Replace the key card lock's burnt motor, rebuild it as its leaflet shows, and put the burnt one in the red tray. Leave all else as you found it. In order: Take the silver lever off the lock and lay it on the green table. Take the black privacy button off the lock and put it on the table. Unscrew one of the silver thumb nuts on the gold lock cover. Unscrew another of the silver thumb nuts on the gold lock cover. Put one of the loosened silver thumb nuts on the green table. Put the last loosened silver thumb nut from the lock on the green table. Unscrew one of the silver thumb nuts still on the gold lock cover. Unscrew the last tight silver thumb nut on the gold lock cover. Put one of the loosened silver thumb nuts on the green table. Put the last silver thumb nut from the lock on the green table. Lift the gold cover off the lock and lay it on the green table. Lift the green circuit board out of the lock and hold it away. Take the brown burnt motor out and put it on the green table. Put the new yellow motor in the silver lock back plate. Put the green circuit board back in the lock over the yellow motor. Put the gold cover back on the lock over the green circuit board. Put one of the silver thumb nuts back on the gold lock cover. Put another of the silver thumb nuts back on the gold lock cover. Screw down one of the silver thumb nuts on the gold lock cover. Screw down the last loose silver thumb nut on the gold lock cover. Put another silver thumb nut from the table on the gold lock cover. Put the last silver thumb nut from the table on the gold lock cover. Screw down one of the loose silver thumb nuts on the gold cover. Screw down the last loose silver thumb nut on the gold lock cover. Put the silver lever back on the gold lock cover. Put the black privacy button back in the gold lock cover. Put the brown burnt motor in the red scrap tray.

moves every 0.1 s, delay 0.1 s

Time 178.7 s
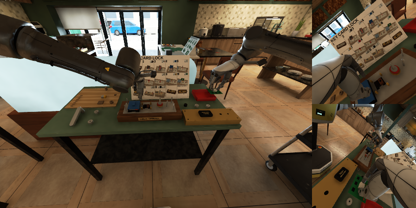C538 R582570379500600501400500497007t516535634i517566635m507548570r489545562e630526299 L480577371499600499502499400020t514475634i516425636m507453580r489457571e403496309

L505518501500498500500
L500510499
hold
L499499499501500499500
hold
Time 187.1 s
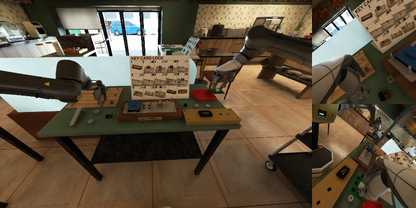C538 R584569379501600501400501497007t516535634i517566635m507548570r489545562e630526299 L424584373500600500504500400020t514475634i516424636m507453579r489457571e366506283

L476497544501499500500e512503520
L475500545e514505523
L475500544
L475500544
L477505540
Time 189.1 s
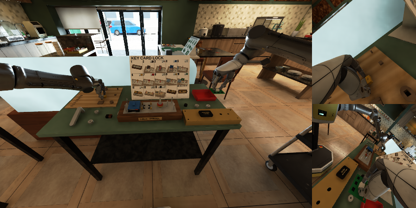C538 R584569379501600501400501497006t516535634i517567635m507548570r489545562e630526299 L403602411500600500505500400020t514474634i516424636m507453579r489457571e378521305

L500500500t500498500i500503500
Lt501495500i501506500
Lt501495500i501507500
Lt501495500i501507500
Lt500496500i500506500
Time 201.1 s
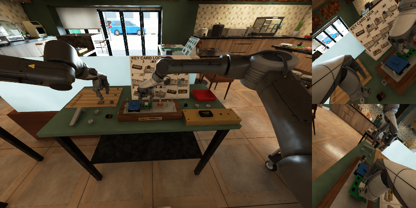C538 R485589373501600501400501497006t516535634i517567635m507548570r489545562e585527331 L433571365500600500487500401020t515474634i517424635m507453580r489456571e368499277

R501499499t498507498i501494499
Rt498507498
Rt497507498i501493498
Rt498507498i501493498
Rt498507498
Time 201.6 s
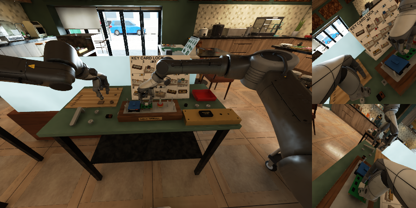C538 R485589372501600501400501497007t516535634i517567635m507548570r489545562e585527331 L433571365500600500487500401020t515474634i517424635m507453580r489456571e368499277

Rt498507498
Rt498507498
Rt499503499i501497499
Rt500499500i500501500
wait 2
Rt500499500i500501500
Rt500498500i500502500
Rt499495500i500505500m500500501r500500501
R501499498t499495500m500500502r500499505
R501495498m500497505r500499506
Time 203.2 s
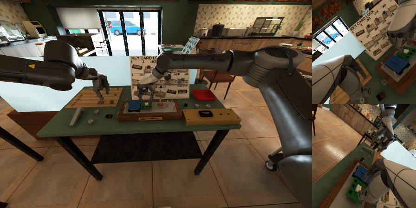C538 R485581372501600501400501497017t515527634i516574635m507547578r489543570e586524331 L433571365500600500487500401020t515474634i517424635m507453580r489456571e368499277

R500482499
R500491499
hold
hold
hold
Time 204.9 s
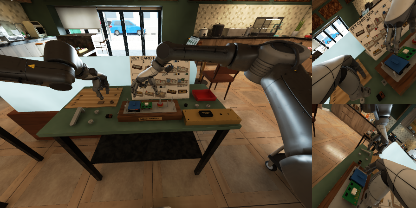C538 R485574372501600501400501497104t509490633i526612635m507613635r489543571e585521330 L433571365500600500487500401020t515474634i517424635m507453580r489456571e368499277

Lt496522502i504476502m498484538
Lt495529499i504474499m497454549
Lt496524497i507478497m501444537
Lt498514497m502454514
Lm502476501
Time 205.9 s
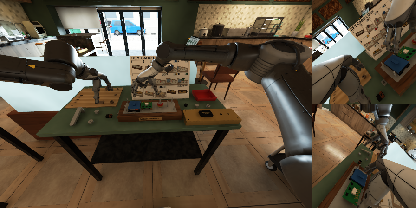C538 R486574372501600501400501498104t509490633i526612635m507613635r489543571e587520329 L434571365500600500487500401104t509510633i525388635m506388635r489456571e368499278

R543494495500517501500 L547500497500498500500
R549497495500519500500 L553501496500497500500
R550498494500519500500 L555502495e537490533
R550499494500519500500 L556501495501498500500e542488532
R550500495500519500500 L557500496501498500500e546490531
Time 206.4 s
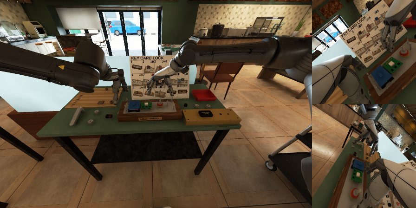C538 R507572370501600501404500529104t509490633i526612635m507613635r489543571e606514316 L458572364500600500490500400104t509510633i525388635m507388635r489456571e382494292

R549500496499519500500 L557500496500498500500e548492529
R548500495499519500500 L557501497500498500500e550494527
R548500495500519500500 L556500497500497500500e551495524
R548500495500518499500 L556499496e552496520
R548499495500518499500 L556499496501498499500e553497517
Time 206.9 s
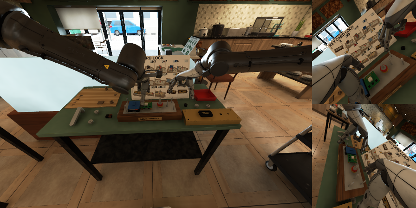C538 R534572368500600500421500561104t509490633i526612635m507613635r489543571e625512298 L488572362499600500495500400104t509510633i525388635m506388635r489456571e408489306

R548498495500519499500 L555499497501498499500e553500514
R547499494500519500500 L553499496500498500500e552502511
R547499493500519500500 L552498494500498500500e552502507
R547499492499519499500 L553498494501497499500e552504505
R545499493499519499500 L555499495501497499500e554508503
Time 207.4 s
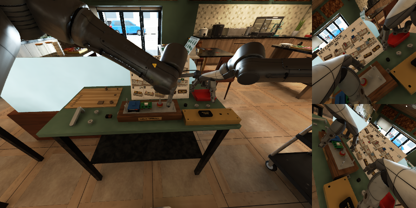C538 R561572365499600500447499585104t509490633i526612635m507613635r489543571e637514280 L518572360499600499499499400104t509510633i525388635m506388635r489456571e437487312

R546499494500519499500 L556502496e555512502
R548500494500519499500 L555507495501498500500e555515500
R548503494500519500500 L545517495e547519501
R547508495500519500500 L529530496501499499500e533524505
R537518496500515499500 L513534499e519523508
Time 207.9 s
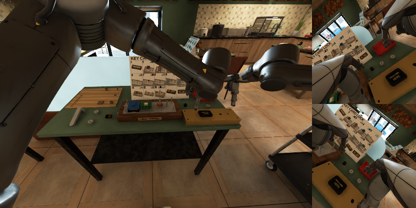C538 R587573362499600500481500598104t509490633i526612635m507613635r489543571e643517264 L547576358499600500504500400104t509510633i525388635m507388635r489456571e465494313

R523530498500508499500 L504529500e511519507
R511532499500503499500 L500518500e506512505
R505527498 L499507500
R500516498
R498507498
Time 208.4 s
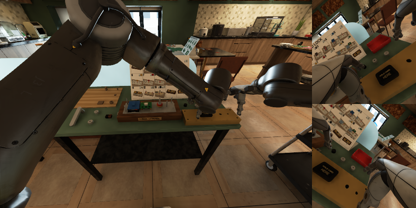C538 R599587361499600499496501600104t509490633i526612635m507613635r489543571e645520259 L551589358500600500504500400104t509510633i525388635m507388635r489456571e471501315

hold
hold
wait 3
R498498500 L497499499
hold
R498498499
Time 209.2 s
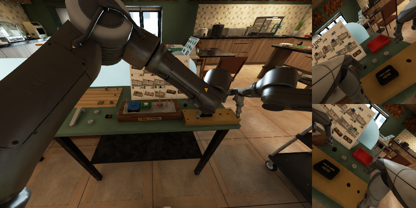C538 R599589361500600500495500600104t509490633i526612635m507613635r489543571e645521260 L551589358500600501504501400104t509510633i525388635m506388635r489456571e471501315

hold
hold
R500508498500501500500 L500508499
R500517496 L500517500500501500500
R500524496 L500523500
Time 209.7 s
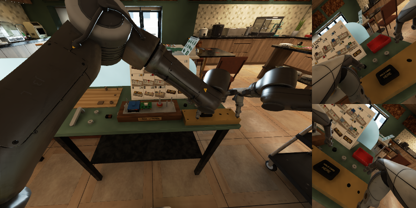C538 R599590361500600500496500600104t509490633i526612635m507613635r489543571e645521260 L551590358500600501504501400104t509510633i525388635m506388635r489456571e471502316

R501525497 L500524499
R500521498 L500520499
R500515498 L499514499e505510502
R499507498 L498507499e504505500
hold
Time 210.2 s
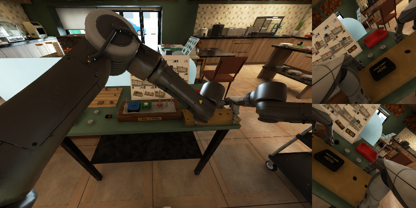C538 R599602360500600499496501600104t509490633i526612635m507613635r489543571e646523262 L551601358500600500503500400104t509510633i525388635m507388635r489456571e473509318

hold
hold
R500499499500501500500t501504501i500495501m500497501 Lt501496500i500501500m500502500
Rt501507501i500492501m500494501 Lt501493500i500504500m500505500
R499498499m500495500 Lt501494500i501503500m500505500
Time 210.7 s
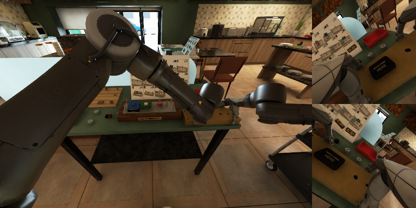C538 R599602360499600499497501600101t509493634i526609635m507611635r489543571e646524262 L551602358500600500503500400102t509507633i525390636m506389635r489456571e473508318

Rt501504500i500501500m500496500 Lt500499500i501496499m500505500
Rt500498500m500496500 Lm500505500
R499498500m500495500 L500500499m500505500
Rt500504501i500497501m500499500 Lt500499501m500505500
Rt501515501i499493501m500496500r500500498 Lm500501500
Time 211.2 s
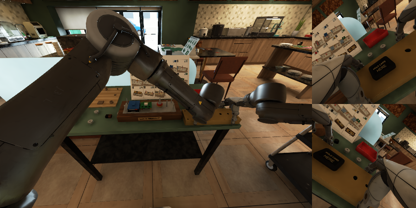C538 R599602360499600499497501600097t509494634i526609635m507605636r489543571e646524262 L551602359500600500503500400098t509507633i526388635m506397635r489456571e473509318

Rt501523502i499489502m500492500r500500497 Lt501488502i500504501m500503500r500500499
Rt500523501i499489502m500488500r500500497 Lt501479502i499508502m500508500r500500497
Rt500522501i499489502m500487500r500500497 Lt501474501i499511503m500512500
Rt500521501r500500497 Lt500477501m500515500r500500497
R499497499t500521501r500500497 L499498500t500478501r500500497
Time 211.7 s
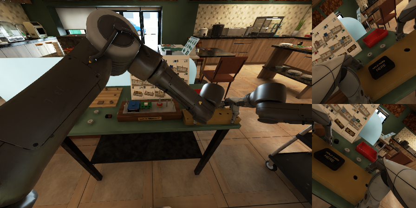C538 R599602360499600500497500600090t510499634i525606636m507605636r489543567e646524262 L551602358500600501503501400092t510502634i525392636m507396635r489456568e473509318

R499491499t499521501r500501497 L499492500t500478501r500500497
R499483499t499521501r500501497 L499484499t500477501r500500497
R499474498t499521501r500501497 L499475499t500477501r500499497
R499465497t499521500i500489501r500501498 L499467499t500477501r500499497
R499457498t499521500r500501498 L499459499t500477501r500499497e496480492
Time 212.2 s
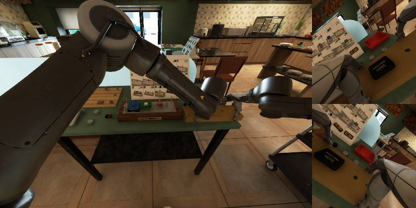C538 R599594360499600499497501600090t510499634i525606636m507605636r489545562e646522260 L551594359500600501503501400092t510502634i525392636m507397636r489456563e472505317

R499452499t499521501r500502499 L499453500t500477501e496477489
R497450500t499521501 L496450501t500477501i500507502r500499498e493478489
R491453502t498521501 L489453501t499477501r500498499e488480491
R475467505500498499500t498522501 L473467503t499477501e476483497
R458483507t498522501 L458483505t499477501e464487502
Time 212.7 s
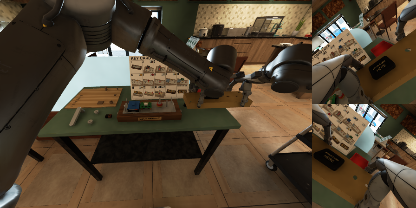C538 R596570361499600499497501600090t510498634i526605636m507604636r489547560e645518258 L548571359500600501503501400092t510503634i526392636m507397636r489454560e466493312

R449494508t498522501 L449493506t499477501e458491503
R448498507t498522501e485491537 L447497506t499477501e456494502
R449498506t498522501e483490537 L449499506t499477501e458496501
R450497506t498522501e481491538 L451499506t499477501e459498500
R450499505t498522501e478493539 L450500505t499477501e459500499
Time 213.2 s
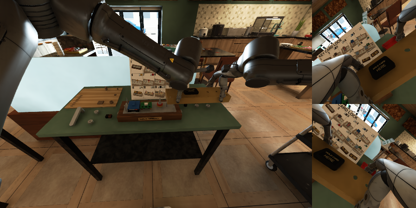C538 R571568365500600499497501600090t510498634i526605636m507604636r489547561e638514276 L522569363501600501504501400092t510503634i526392636m507397636r489453560e444487312

R449499506t498522501e475493539 L449500506t499477501e458501497
R448498507501498501500t498522501e472493540 L449500506499499500500t499477501e459502496
R449498508t498522501e469494539 L450500506t499477501e459503494
R450498507t498522501 L450499506500500501500t499477501
R450498505t497522501i500491502 L449498505t499477501
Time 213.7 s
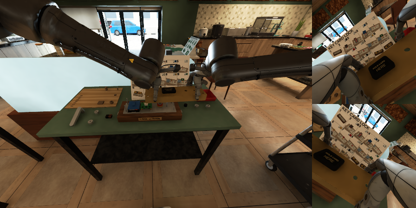C538 R544568369500600499496501600090t510498634i526605636m507604636r489547561e625509297 L496569367501600501505501400092t510503634i525392636m507397636r489453560e420487309

R451498505t497522501 L449499506t499477501
R452500506t497522501e461496531 L450500506t499477501e463507487
R455505506t497522500i500490501e461498528 L453504506t499477501e467507487
R460511504t497522500 L459509504t498477501e472511491
R475519502t497522500 L475518502t498477501e483514499
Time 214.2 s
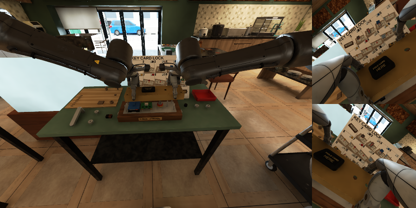C538 R519570373500600499496501600090t510498634i526605636m507604636r489547561e605507314 L470571371500600501505501400092t510503634i526392636m507397636r489453560e399491302

R490525501t497522501 L490523500t498477501
R500523499t497522501 L500521498t498477501
R502517498t497522501 L502515498t498477501
R501507498t497522501 L501507498t498477501
Rt497522501 Lt498477501
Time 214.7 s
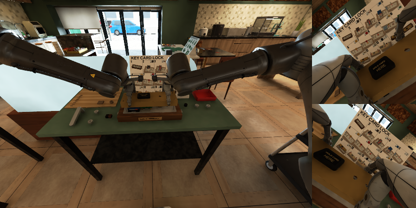C538 R514581373500600499495501600090t510498634i526604636m507604636r489547561e599513320 L466581371500600501505501400092t510503634i526392636m507397636r489453560e393497304

R500498499t497522501 Lt498477501
Rt497522501 Lt498477501
Rt497522501 L500499499499501500500t498477501
Rt497522501 Lt498477501
Rt497522501 Lt498477501i501507502
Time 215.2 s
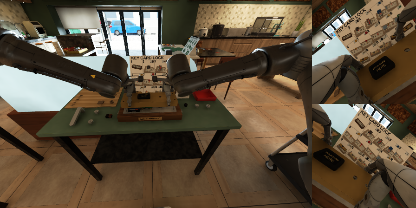C538 R514581374499600499495501600090t510498634i526604636m507604636r489547561e600513320 L466581371500600500504500400092t510503634i526392636m506397636r489453560e393497304

R501499499t497522501 Lt498477501
Rt497522501 Lt498477501
Rt497522501 Lt497477500
Rt497522501 Lt497477500
Rt497522501 Lt497478501
R501499498t496522501 L500500499t497478501
R501501499502500500500t496522501 L500502500501501500500t497478501
R501503499t496522501 L501504500t497477501
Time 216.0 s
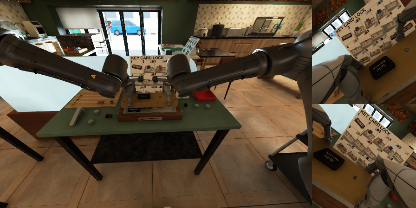C538 R514582373499600500496500600090t510498634i526604636m507604636r489547561e600513320 L466581371500600500504500400092t510502634i526393636m507397636r489453560e393497304

R500504499502499500500t496522501 L500505500t497477501
R500504499t496522500 L500505499t497477501
R500504499t496522500 L500505499t497478501
R500504499t496522501 L500505499500500500500t497478501
R500504499t496522501 L500504498t497477501
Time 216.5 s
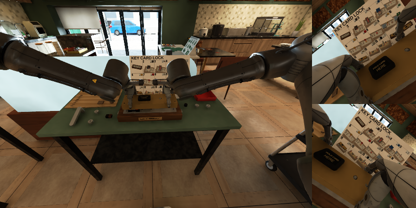C538 R514584374500600501496499600090t510498634i526604636m507604636r489547561e600515321 L466585372500600502504502400092t510502634i526393636m507397636r489453560e393500306

R500504499t496522501 L500504498t497477501
R500504499t496522501 L500504499t497477500
R500504499t496522501 L500504499t497478500
R501505498t496522500 L500504499t497478501i499507502
R501505498t496522500 L500504499t497478501
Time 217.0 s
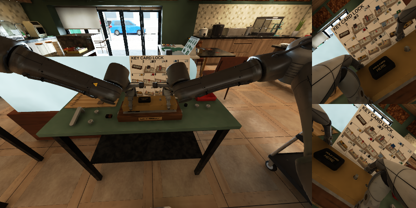C538 R514588374500600501496499600090t510498634i526604636m507604636r489547561e600517322 L466588372500600502504502400092t510502634i526393636m507397636r489453560e393502307

R500504499t496522500 L500504499t497477501e503502504
R500504499t496522501 L500505499t497476501m500513499e503502504
R500503499t496522501 L500505499t497476501e501503503
R500502499t496522501 L500503499t497476501e502504503
R500500499t496522501 Lt497476501e502502502
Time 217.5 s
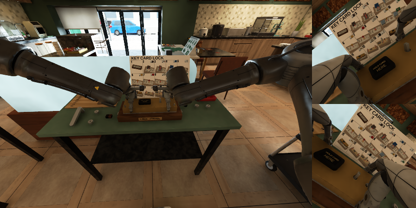C538 R514591374500600501496499600090t510498634i526604636m507604636r489547561e600520323 L466591372500600502504502400092t510503634i526393637m507397636r489453560e393503308

Rt496522501 Lt497476501i500506501
Rt496522500m500489499 Lt497476501
Rt496522500 Lt497476501
R500499499500500500500t498511501i500495501m500494500 L500500499500500500500t498488501i500503501m500506500
Rt500500501i500499500m500500501 Lt500499500i500499500m500499500
Rt500499500i500501500m500501500 L499500499t500501500i500499500
hold
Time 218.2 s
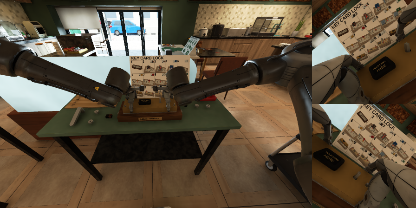C538 R514591374499600501496499600092t510497634i526605636m507605636r489547561e600520323 L466591372501600503505503400094t510504633i526393636m507397636r489453560e393504308

Rt500501500i500501500m500501500 Li500501500m500499500
R500499498t500499500i500501500m500501500 Lt500500501
Rt499495500i500504500m500505500 Lt499504500m500495500
R500499499t499494500i499505500m500506500r500498505 Lt499505499i500498500m500492500r500502505
R500495499i499505499r500497507 L501496499t499504499i500496499r500503507
